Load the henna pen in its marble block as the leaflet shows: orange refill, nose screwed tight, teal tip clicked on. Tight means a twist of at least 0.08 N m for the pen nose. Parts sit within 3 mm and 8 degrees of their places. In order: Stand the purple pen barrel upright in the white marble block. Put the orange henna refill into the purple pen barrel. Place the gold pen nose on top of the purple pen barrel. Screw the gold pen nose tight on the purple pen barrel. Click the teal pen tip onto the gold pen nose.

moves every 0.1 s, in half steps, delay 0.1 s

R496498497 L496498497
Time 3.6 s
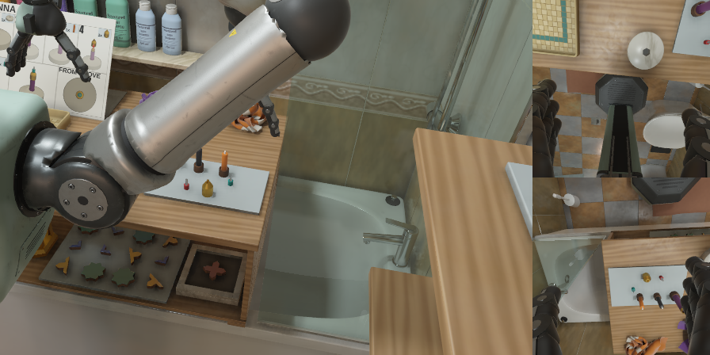C537 R499633469500600500401500513126t500425645i523574647m500574647r477574647e516551395 L399630501500600500599500487126t500576645i523426647m500426647r477426647e332550467

Li500498499r500498499
Li500490495r500490495
Li500486493r500486493
R498498498 L498500498i500480489r500480489
Li500485491r500485491
Li500487491r500487491
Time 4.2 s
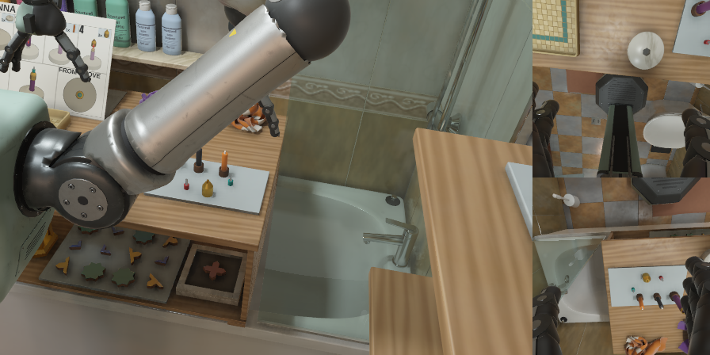C537 R499633469500600500401500513126t500425645i523574647m500574647r477574647e516551395 L399630501500600500599500487126t500576645i523409638m500426647r477409638e332550467

Li500491493r500491493
hold
hold
B501500496
B502501487
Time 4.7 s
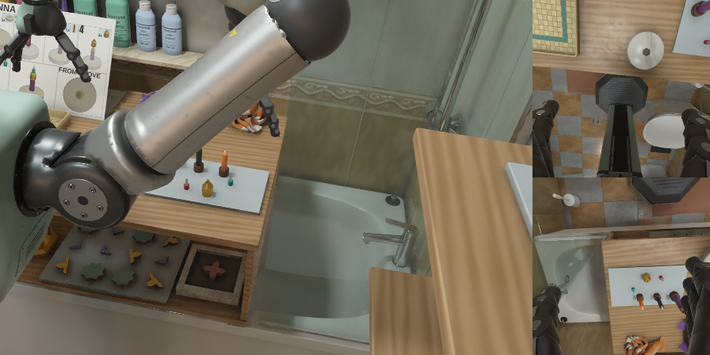C537 R500633469500600500401500513126t500425645i523574647m500574647r477574647e516551395 L399630501500600500599500487126t500576645i523398630m500426647r477398630e332550467

B504501473
B505501460
B507502450
B509502440
B510502431
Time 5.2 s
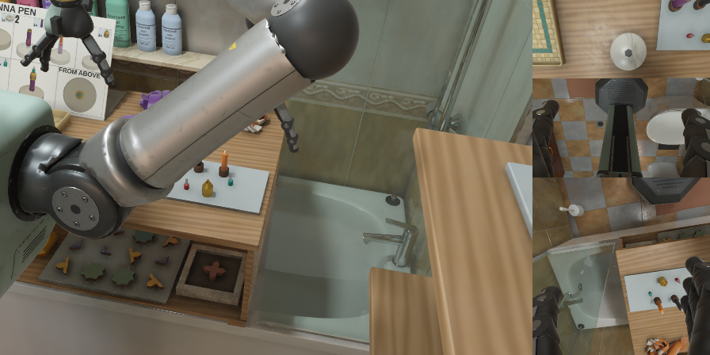C537 R510633456500600500404500527126t500425645i523574647m500574647r477574647e516551384 L415630502500600500596500473126t500576645i523398630m500426647r477398630e342550476

B510502427
B511503424
B510503427
B510502427
B509502434
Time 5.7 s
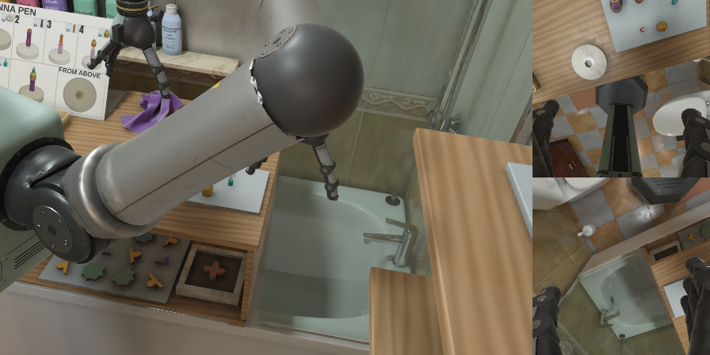C537 R526634427500600500415500552126t500425645i523574647m500574647r477574647e512551356 L448630497500600500585500448126t500576645i523398630m500426647r477398630e369550492

B509502440
B507502450
B505501463
B504501475
B502500488
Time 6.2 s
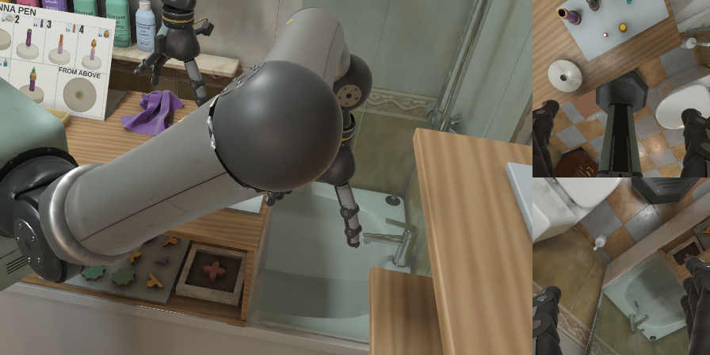C537 R533634405500600500426500567126t500425645i523574647m500574647r477574647e505551336 L469630488499600500574500433126t500576645i523398630m500426647r477398630e392550498

hold
hold
hold
hold
hold
L494510511500502500500t500497500m500503500e498498500
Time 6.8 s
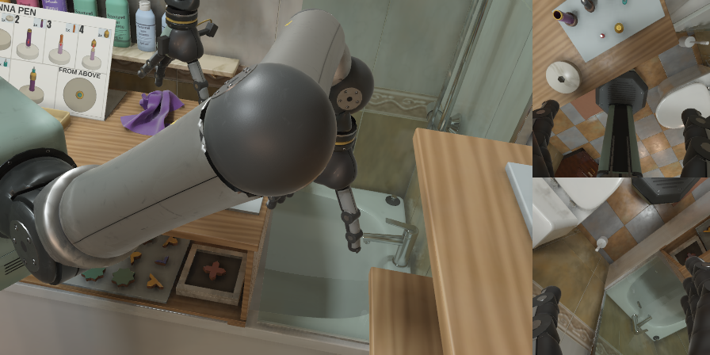C537 R533633403500600500427500568126t500425645i523574647m500574647r477574647e504551334 L470630488500600500573500432126t500576645i523398630m500426647r477398630e395550498

L490522525t500494500m500506500e494498501
L485532540500504500500t500491500m500509500e490506510
L485538552500506498500t500490500m500510500
L483548564500508498500t500490500m500511500
L484558568500508500500t500492500m500511500
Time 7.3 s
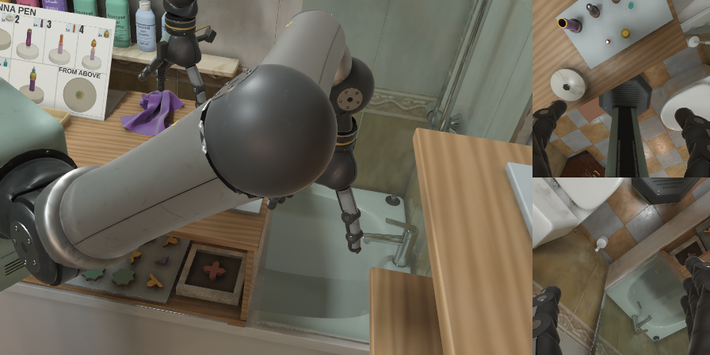C537 R533633403500600500427500568126t500425645i523574647m500574647r477574647e504551334 L468636496500600500571500430113t500567645i523398630m500436647r477398630e393551501

L482564570500508500500t500493500m500511500e497540540
L480564570500508498500t500494500m500511500
L478560569500508498500t500494499m500511500
L476560567502508500500t500493499m500511500
L479562565502506500500t500492499m500511500
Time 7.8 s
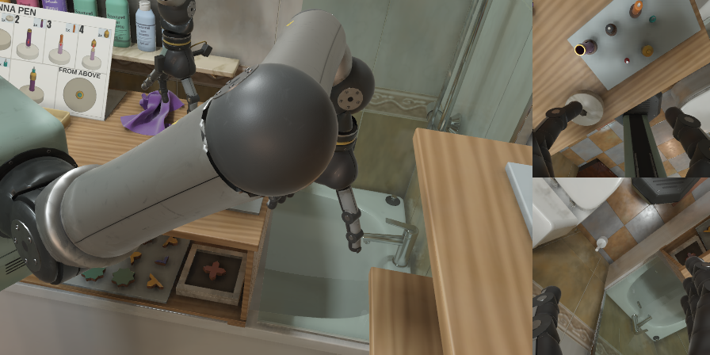C537 R533633403500600500427500568126t500425645i523574647m500574647r477574647e504551334 L464653515500600499565500424086t500556646i523398630m500452647r477398630e390560511

L483560562500506498500t500491500m500512500e499546532
L484558558500506498500t500491500m500512500e498556536
L485556552t500491500m500511500e501554531
L486552544502502500500t500491500m500505500e505542521
L488546534t500491500m500504500e503540519
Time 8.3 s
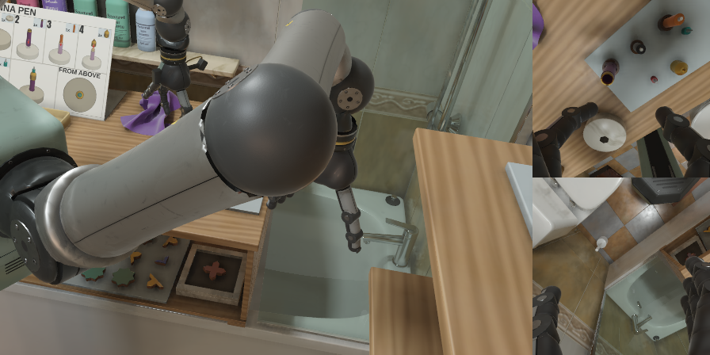C537 R533633403500600500427500568126t500425645i523574647m500574647r477574647e504551334 L460670531500600499561500421058t500545645i523398630m500469647r477398630e389572519

L490536523t500490500e501538516
L491528515t500489500e502532513
L495512507t500497500m500506499
L498502502t500488497i500502502m500521493r500502502
Lt500498500i500500499m500500499r500500499
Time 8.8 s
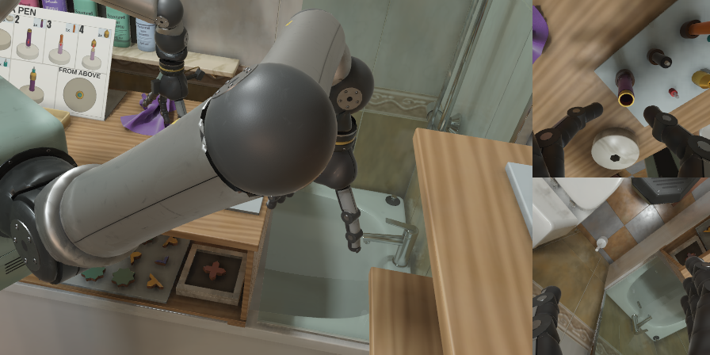C537 R533633403500600500427500568126t500425645i523574647m500574647r477574647e504551334 L458679538500600500561500421041t500533645i523398630m500474647r477398630e389580523

Lt500498500m500498501
Lt500500501i500498498m500489503r500498498
Li500498498r500498498
L496498499
Lt500499500
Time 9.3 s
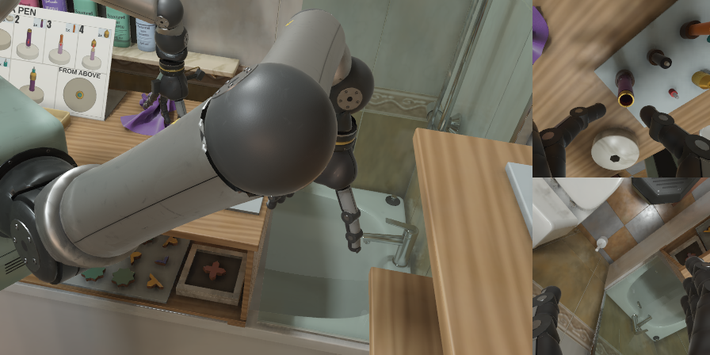C537 R533633403500600500427500568126t500425645i523574647m500574647r477574647e504551334 L458679538500600500561500421036t500529645i523401632m500475646r477401632e389580523

L496498497
Li500497498r500497498
hold
Li500496496r500496496
L498506498
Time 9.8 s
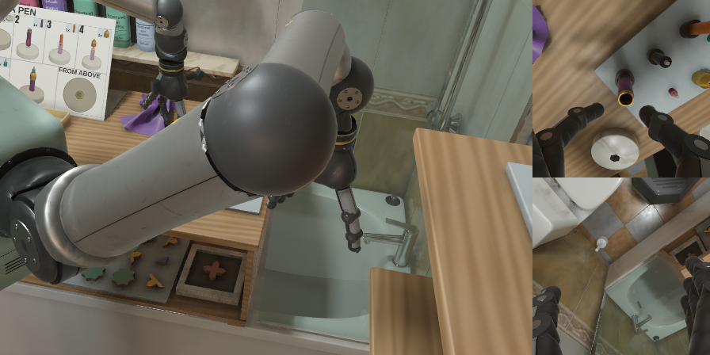C537 R533633403500600500427500568126t500425645i523574647m500574647r477574647e504551334 L458679537500600500561500421037t500529645i523400631m500474646r477400631e389580523

L501522492i500498498r500498498
L502538490
L499542494
L496538497
L496530497498500498500
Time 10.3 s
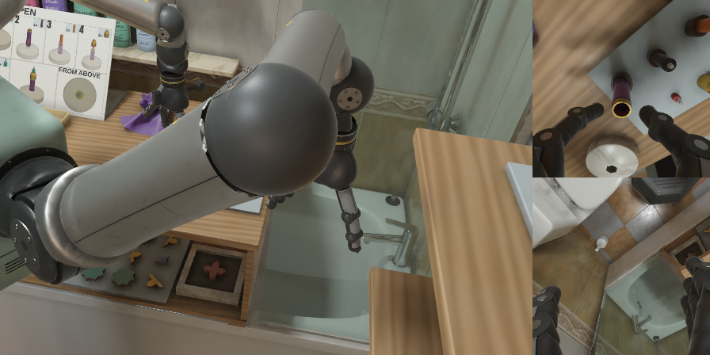C537 R533633403500600500427500568126t500425645i523574647m500574647r477574647e504551334 L458687536499600500561500421037t500529645i523397629m500474646r477397629e390584524

L498518498
hold
hold
hold
L498502502502500500500t500496500m500503500
L497504504t500495500m500505500
